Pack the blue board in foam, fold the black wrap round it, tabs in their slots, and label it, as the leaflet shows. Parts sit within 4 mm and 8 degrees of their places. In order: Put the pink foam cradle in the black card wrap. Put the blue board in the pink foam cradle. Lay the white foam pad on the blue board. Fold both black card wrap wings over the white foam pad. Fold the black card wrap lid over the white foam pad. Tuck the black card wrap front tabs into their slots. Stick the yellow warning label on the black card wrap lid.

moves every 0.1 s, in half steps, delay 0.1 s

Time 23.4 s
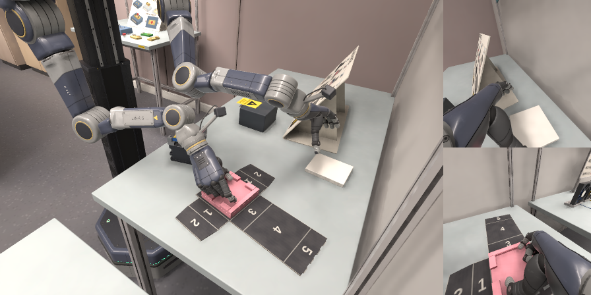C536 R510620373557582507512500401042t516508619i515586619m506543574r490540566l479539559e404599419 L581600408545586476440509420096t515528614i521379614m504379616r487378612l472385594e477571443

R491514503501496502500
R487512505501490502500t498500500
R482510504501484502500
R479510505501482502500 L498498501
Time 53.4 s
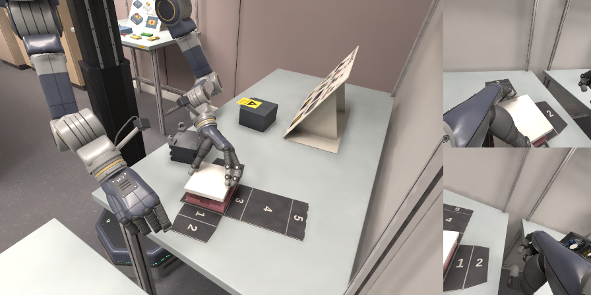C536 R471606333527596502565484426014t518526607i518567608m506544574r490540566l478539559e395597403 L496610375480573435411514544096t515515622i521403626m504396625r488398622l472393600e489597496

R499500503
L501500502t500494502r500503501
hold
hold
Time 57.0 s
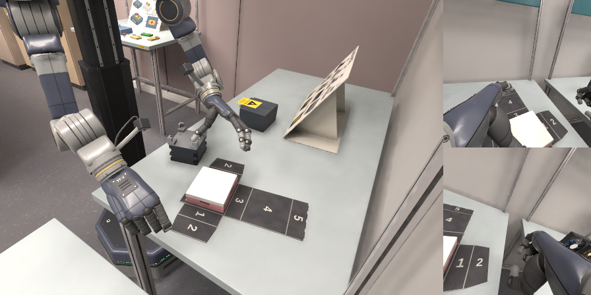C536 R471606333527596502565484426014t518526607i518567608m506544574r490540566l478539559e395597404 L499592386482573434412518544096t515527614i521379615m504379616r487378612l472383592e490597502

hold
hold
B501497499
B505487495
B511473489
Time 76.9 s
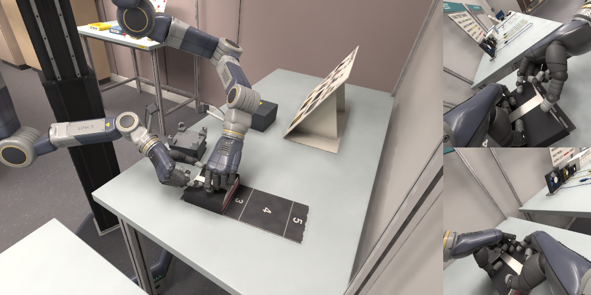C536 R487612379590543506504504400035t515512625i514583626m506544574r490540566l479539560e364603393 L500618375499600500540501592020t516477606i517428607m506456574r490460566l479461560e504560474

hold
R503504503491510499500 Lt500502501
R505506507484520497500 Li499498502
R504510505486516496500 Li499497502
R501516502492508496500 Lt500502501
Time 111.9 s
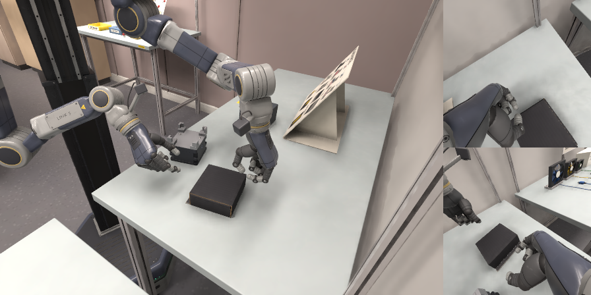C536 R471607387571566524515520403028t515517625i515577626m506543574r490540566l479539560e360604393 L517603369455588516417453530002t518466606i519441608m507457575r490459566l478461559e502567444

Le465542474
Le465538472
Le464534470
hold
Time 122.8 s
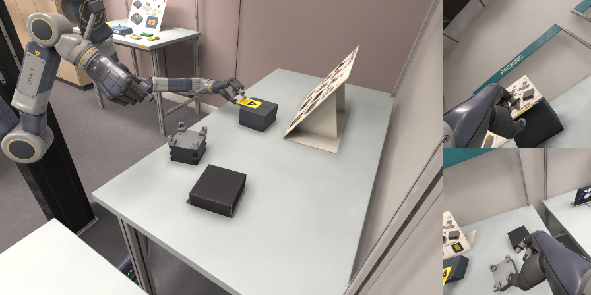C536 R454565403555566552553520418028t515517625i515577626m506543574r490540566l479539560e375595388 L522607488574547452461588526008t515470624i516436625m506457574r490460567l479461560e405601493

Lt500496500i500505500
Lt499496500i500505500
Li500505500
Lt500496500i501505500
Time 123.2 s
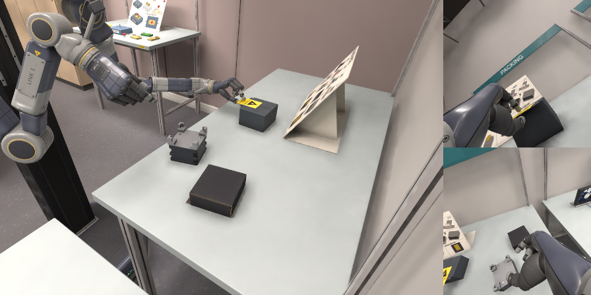C536 R454565403555566552553520418028t515517625i515577626m506543574r490540566l479539560e375595388 L522608488574547452461588526001t515465624i516442626m506457574r490460567l479461560e405601493

Lt500496500i501505500
Lt500496500i500505500
Lt500496500i500501500
Lt500495500
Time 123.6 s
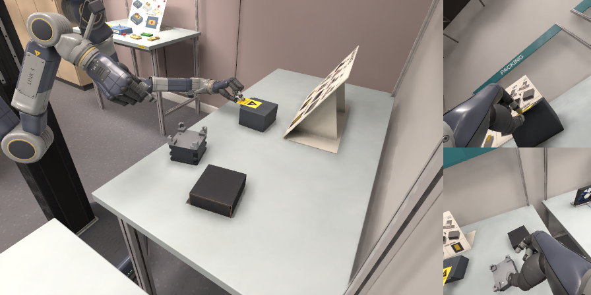C536 R454565403555566552553520418028t515517625i515577626m506543574r490540566l479539560e375595388 L522607488574547452461588526000t515462625i516446626m506457574r490460567l479461560e405601493

Lt501496498i501506498r500500499
Lt501490496i502511496m500500498r500500497l500500498
Lt502485494i503516494m500500497
R504502492t500493500i500506500 L497494499t502483494m500500497r500500497l501500497
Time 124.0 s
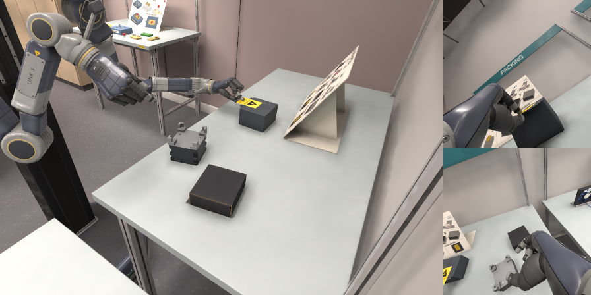C536 R454565403555566552553520418028t515517625i515577626m506543574r490540566l479539560e375594388 L522607488574546452461589526000t515462625i517449625m506457573r490460565l479461558e405601493

R515512478497498497500t500486500i500513500 L499480496m500500497r500500497
R530522460494496496500 L500466494501500502500m500500497r500500497l501499498
R544530444492494494500i500507499 L498456494t500487495i500515494m500500497r500500497l500500498
R551536435490494495500 L497448497m500500497r500500497l500500498
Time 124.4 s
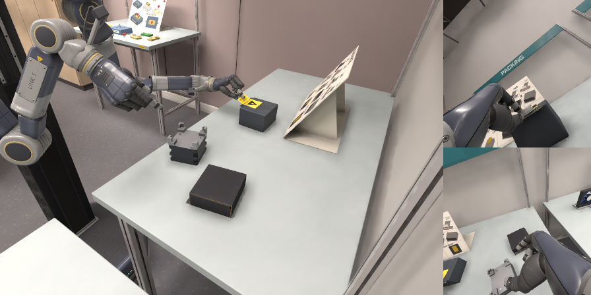C536 R460568397555566551555517418046t515505625i515589626m506543574r490540566l479539560e373596385 L523602488574547452460588526000t516459624i519449626m506457569r490460561l479460556e405601493

R556538430489494493500 L494440500t502489496m500500497l500500498e496498512
R558538429491494493500 L492436496m500500497r500499497l500499498
R558538431491494493500 L491434486497498499500
R558538431488494491500 L487442462497496499500i502513495m500499497l500499498
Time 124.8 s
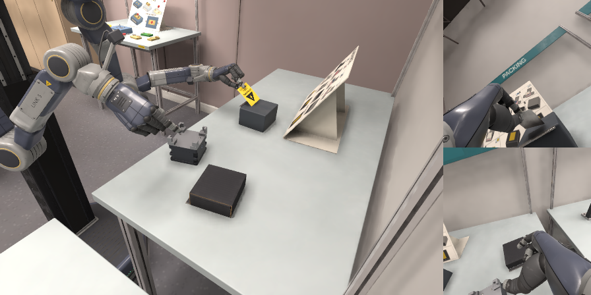C536 R471576384555568549560510420048t515503625i515590625m506543574r490540566l479539560e372596381 L522591488574547452460588526000t514459624i517450625m506457566r491460558l479460553e404601495

R558538429488494491500 L480456431497494499500r499499499
R558538429489494493500 L475470405496492499500
R558538429489494493500 L474486395496492499500
R558538429489494493500 L473496393496492499500t504487495m500499499r500499499l500499499
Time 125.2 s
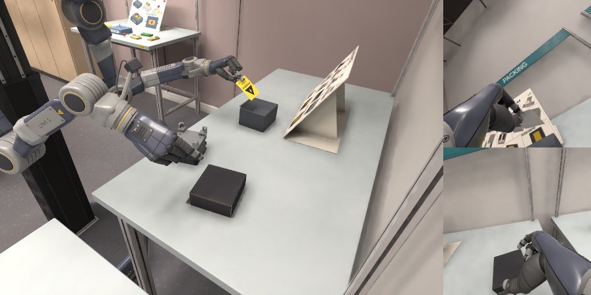C536 R484585369555569547564500423048t515503625i515590625m506543574r490540566l479539560e374595377 L518582474576546455459589522000t514460624i517450625m506456563r490459557l478459551e399603488

R558538431490494491500 L471498394496492499500
R555536434490494491500 L471498394496492499500
R550534438489496493500 L473500393496492499500
R542526451492496494500 L473500393496492499500
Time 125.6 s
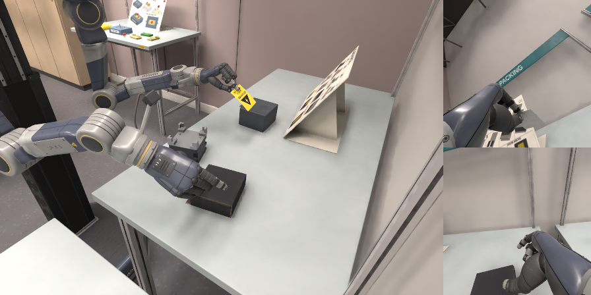C536 R499595352557570544568490428048t515503625i515590625m506543574r490540566l479539560e381589369 L512581448579544459458589516000t514460624i517450625m506455562r490458556l478458551e387604477

R529516469494498496500 L473500393496492499500
R515508482 L474498395496492499500
R504502494497500499500 L474498395496492499500
L474498395496492499500
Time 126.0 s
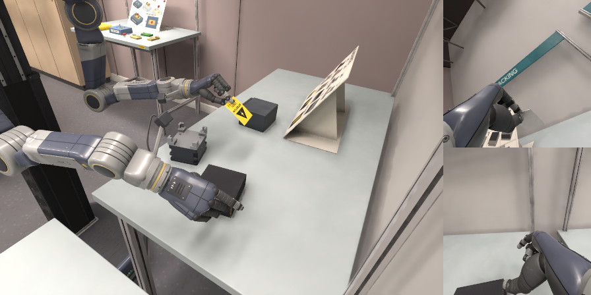C536 R504598345557570543569486429048t515503625i515590625m506543574r490540566l479539560e384586367 L507582424582543462457590510000t514460624i517450625m506455562r490458556l478458551e387604478

L472498395496492499500e573498527
L474502395496490499500e596492521
L477512398496490501500e608484500
L474522397494492502500e603480474
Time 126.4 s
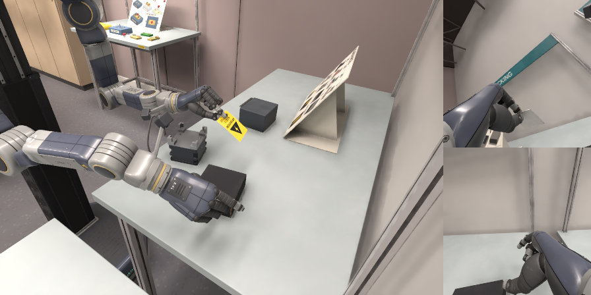C536 R504598345558570542569486429048t515503625i515590625m506543574r490540566l479539560e384586367 L502582404584542465457590505000t515460624i517450625m506455562r490458556l478458551e400604482

L476540407496490499500e590478454
L478552421496490499500e569478444
L483558438496492499500
L488552460496494501500
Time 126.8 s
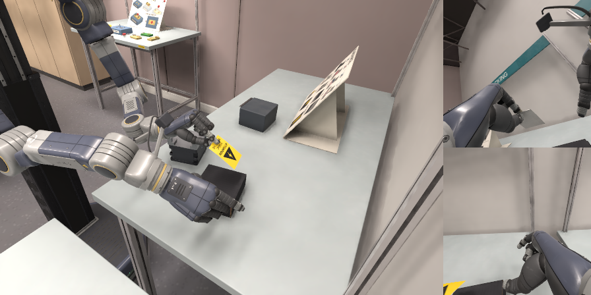C536 R504598345558570542569486429048t515503625i515590625m506543574r490540566l479539560e384586367 L497590383586541469457590499000t515460624i517450625m506455562r490458556l478458551e419599474

L493536479498496501500
L497518491
L497506499t505487495i502512495r500499500
hold
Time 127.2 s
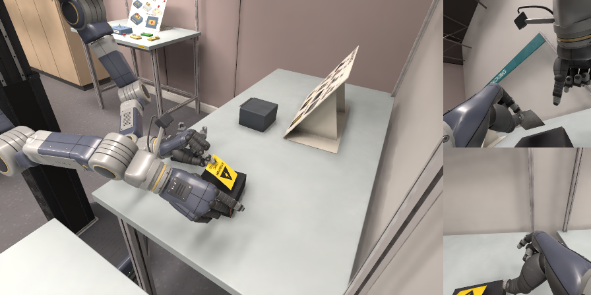C536 R504598345558570542569486429048t515503625i515590625m506543574r490540566l479539560e384586367 L496599377587540472457590496000t515460624i517450625m506455562r490458556l478458551e422597467

L498500501
L498500501
hold
hold
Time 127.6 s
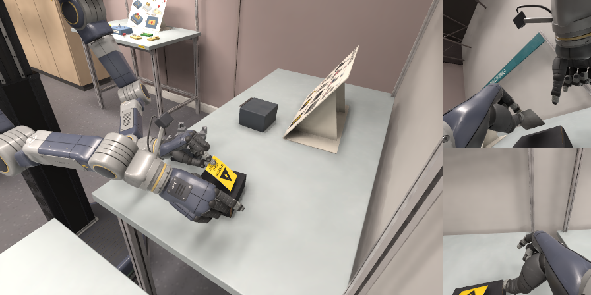C536 R504598345557570542569486429048t515503625i515590625m506543574r490540566l479539560e384586367 L496599377587540471457590496000t515460624i517450625m506455562r490457556l478458551e422597467

R499498503 L499500503
hold
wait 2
L498512507495504493500
R499498504 L498524511492508488500
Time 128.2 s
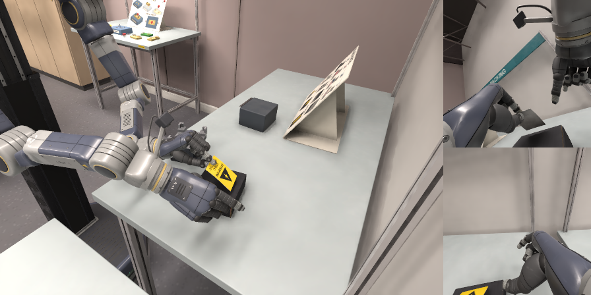C536 R504598345558570542569486429048t515503625i515590625m506543574r490540566l479539560e384586367 L496600377587538470458591495000t515459623i517450625m506455562r490457556l478458551e422597468

R505506520 L497526510494506494500
R511514538 L496520506498502501500
R517522553 L492516503503500509500
R519526561 L491516503507500519500
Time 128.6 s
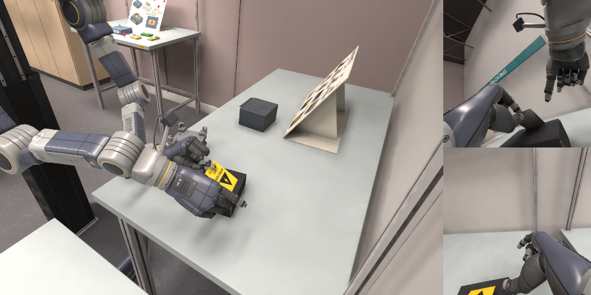C536 R507602352557570542569486429048t515503625i515590625m506543574r490540566l479539560e385586370 L495605378586538467458591495000t515459623i517450625m506455562r490457556l478458551e420598469

R519526561 L491516503508500523500
R517522555 L493518505509500525500e494502506
R512516540 L494516502507500521500
R507510525 L496510501505500515500
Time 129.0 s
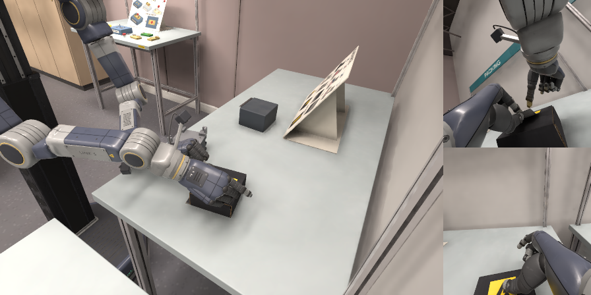C536 R511607364557570542569486429048t515503625i515590625m506543574r490540566l479539560e386586375 L494610379579554470443582500000t515459623i517450625m506455562r490457556l478458551e418599471

R502504512 L496506499503500509500
hold
R496498501
hold
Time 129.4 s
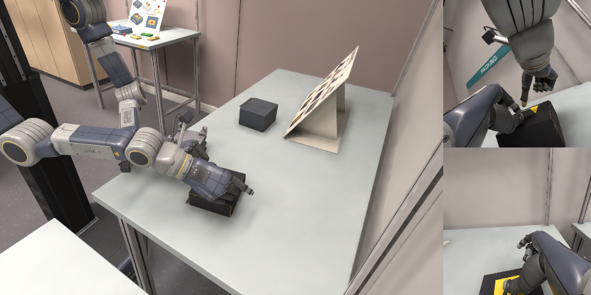C536 R512607365558570542569486429048t515503625i515590625m506543574r490540566l479539560e387586375 L493611379576558471440580501000t515459623i517450625m506455562r490457556l478458551e417599471

hold
R498506501
R496514499 L497498499
R496518499
R496516499
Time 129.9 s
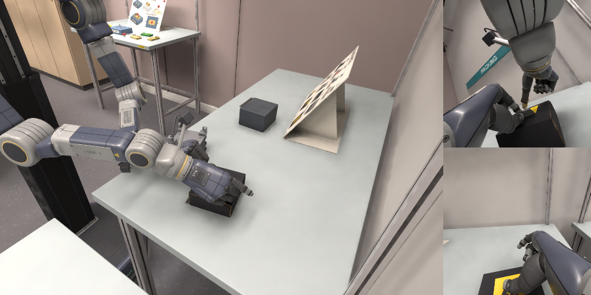C536 R512609366557570542569486429048t515503625i515590625m506543574r490540566l479539560e386586376 L493611379576558471440580501000t515459623i517450625m506455562r490457556l478458551e418599470

R496514499
R496514499
Rt498500500
R497510503 Lt504490497i502510497
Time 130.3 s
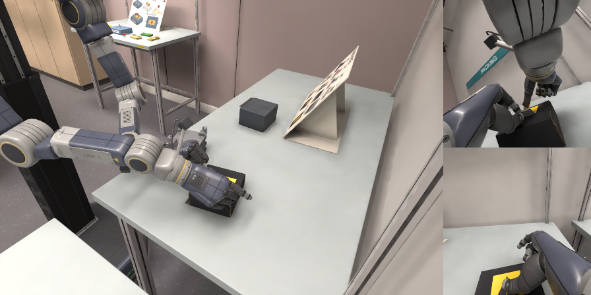C536 R511612365558569543569486429049t519503625i515590625m506543574r490540566l479539560e386587375 L493611379576558471440580501000t515459623i517450625m506455562r490457556l478458551e418599470

Rt495500499 L498496501t501497499i500503499
Rt494500499 L496494501t500501500i500499500
Rt493500499 L496492501t500502500i499497500
L496492501t500502500i499494501
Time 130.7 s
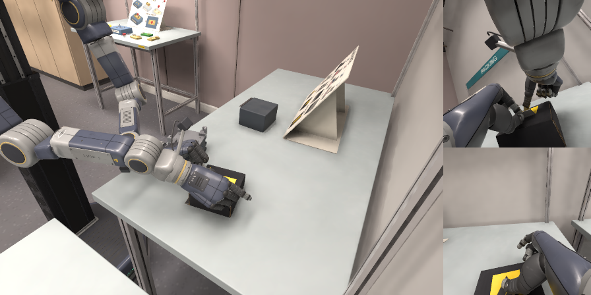C536 R511612365558570543569486429049t519503624i515590625m506543574r490540566l479539560e386587375 L493610379576558471440580501000t515461624i517450625m506455562r490457556l478458551e418599470

Rt492501500 Lt501502499i499493500
Rt491501500 Lt501505499i498486501m500501505r500502504l500502503
Lt501505499i499491500m500501506r500501503l500501503
R497510503t491501500 Lt501504500i499495500m500501507r500502507l501502506
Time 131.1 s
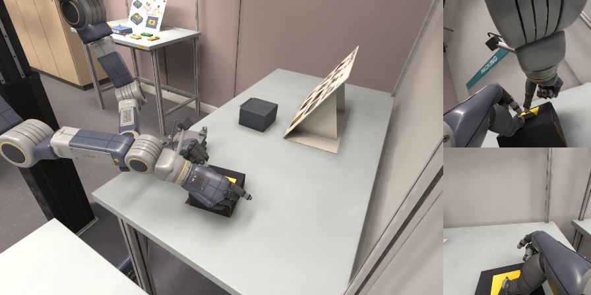C536 R511612365558569543569486429049t517503624i515590625m506543574r490540566l479539560e386587375 L493610379576558471440580501004t514468624i516441626m506455565r490458558l478459552e418599470

Rt491501500 Lm500499504r500500504l501501503
Rt491501500 L492498501t501503501m500500502r500500504l500500502
Rt491501500 L490498501m500500502r500500502l500500502
Rt490502499 L488498502m500500502r500500502
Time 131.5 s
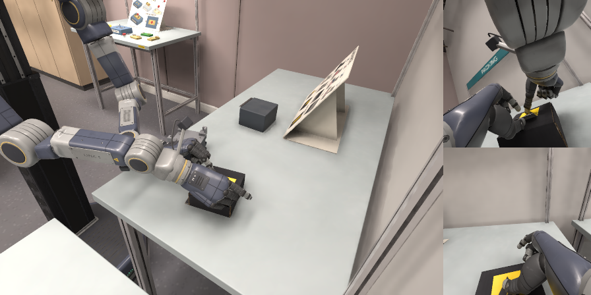C536 R511611365558569543569487429049t517503624i515590625m506543574r490540566l479539560e386587375 L493609379577557471440580501007t515470624i515439626m507455570r490459563l478460556e417599471

L484498503m500500502r500500502
L484498503m500500502r500501501l500500501
L484498503r500501501l500500501
Rt491506500 L480496505t500501500
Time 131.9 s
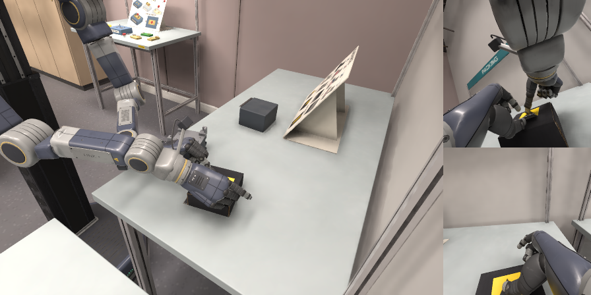C536 R511611365558569543569487429052t515500624i515590625m506543574r490540566l479539560e386587375 L491609380577557471440580501008t515471624i515439626m507456573r490459565l478460558e416600471

L475496507m500501501
Rt491508500 L473494507l501501501
L474492509t500498500
Rt491509500 L469486513t500496500
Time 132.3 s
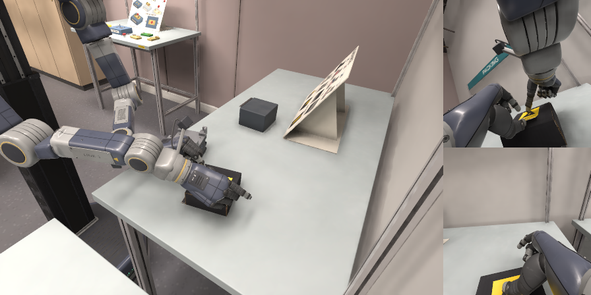C536 R511611366557569544569487429051t515500624i515590625m506543574r490540566l479539560e386586375 L486608381576557470440580501008t515471625i515439626m507457574r490460566l479461559e412601473

L457480517
Rt492509500 L448474520
Rt492509500 L444470522
Rt492509500 L455476518
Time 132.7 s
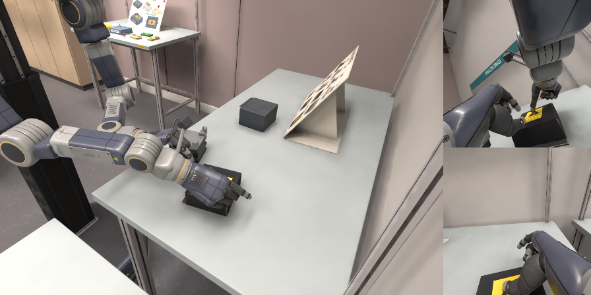C536 R511611366557569544569487429051t515501624i515590625m506543574r490540566l479539560e386586375 L478604384576558471440580501005t516468625i515439626m507457574r490460566l479461560e404603476

L472484510
Rt493509500 L487494505
hold
Rt493509500
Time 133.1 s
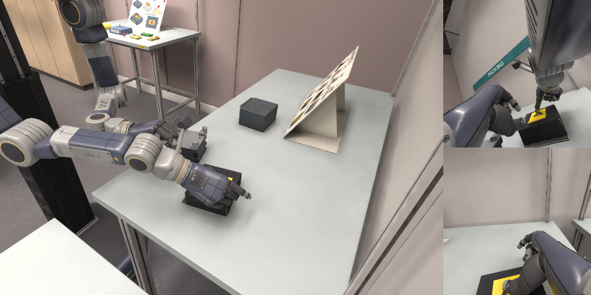C536 R511611366557569544569487429049t515503624i515590625m506543574r490540566l479539560e386586375 L471601387576558471440580501004t516468625i515439626m507457574r490460566l479461560e397604479

L500498500
Rt493508500 L497498503t500504500i500496500
Rt493507500 L490492519t499512500i499487500
R498510501 L482484538t500512500i500487500
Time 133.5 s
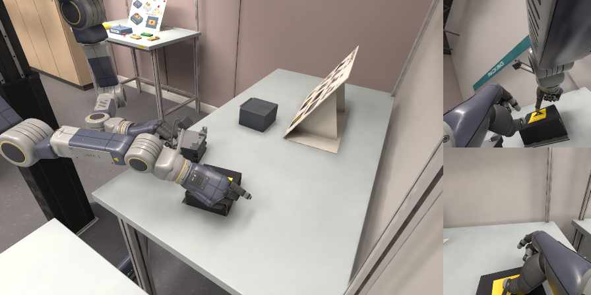C536 R511611365557569543569487429047t516505625i515590625m506543574r490540566l479539560e386586375 L470600389576558471440580501011t515472625i515435626m507457574r490460566l479461560e394604480

R498498501 L474476554t500509500
R496488499t494505499 L471474557i500497500e382484514
R482484504t495502499 L477480544e408482509
R467486509499498498500t500498500 L485486529e449486505
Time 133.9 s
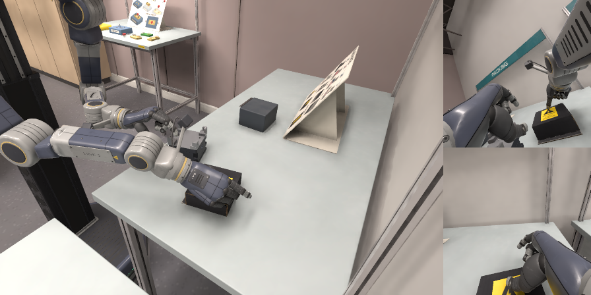C536 R511610365557570543569487429042t511510624i515590625m506543574r490540566l479539560e386587375 L465596399576558471439580501024t515480625i515426626m507457574r490460566l479461560e376603483

R460492514t504494500 L490494514e479494505
R458496515500496500500 Le496500501
R460500514t503496500
R468504511
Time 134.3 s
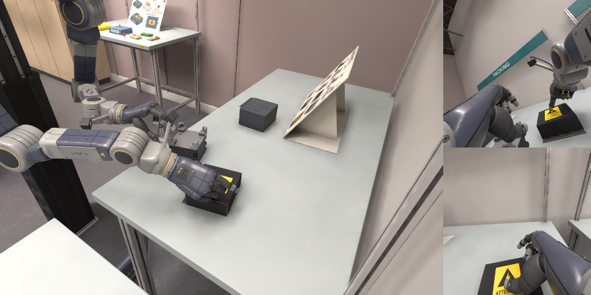C536 R501609369556570544571486431047t514505624i515590625m506543574r490540566l479539560e377593377 L464594401576558471440580501024t515481625i515426626m507457574r490460566l479461560e369601483

R479510507t501499500
R491516503
R498516501
R500514500
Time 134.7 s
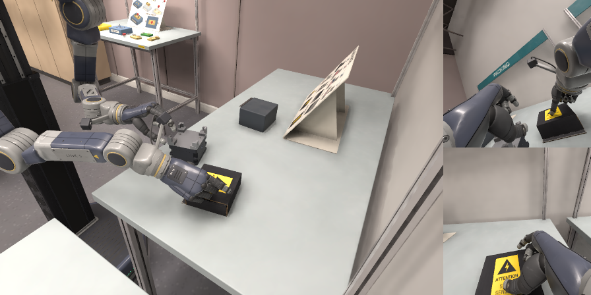C536 R499611369557570544571486431048t517503624i515590625m506543574r490540566l479539560e375595378 L464594401576558471440580501024t515481625i515426626m507457574r490460566l479461560e369601483

hold
R499506503t497500500
R499492503t496500500
R498478501t495500500
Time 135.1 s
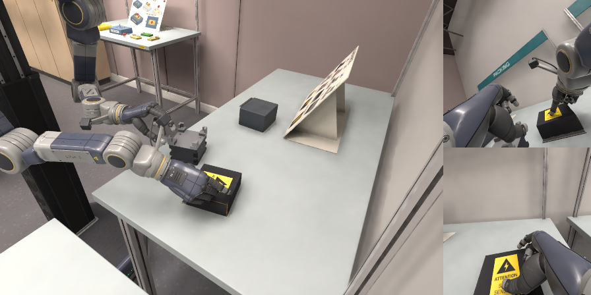C536 R499611369556570544571487431048t517504624i515590625m506543574r490540566l479539560e375595378 L464595401576558471440580501024t515481625i515426626m507457574r490460566l479461560e369601483

R497466484t496500500
R492464465t499500500
R488464447t501500500
R486464437 L498498501
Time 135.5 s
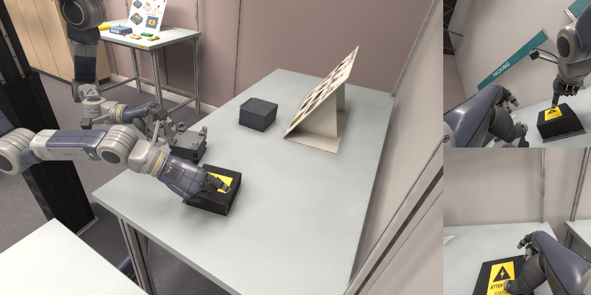C536 R498605364556570544571487431048t513503624i515590625m506543574r490540566l479539560e375594376 L464594401576558471440580501024t515481625i515426626m507457574r490460566l479461560e369601483

R486462435
R486462435
R487466439
R488468447
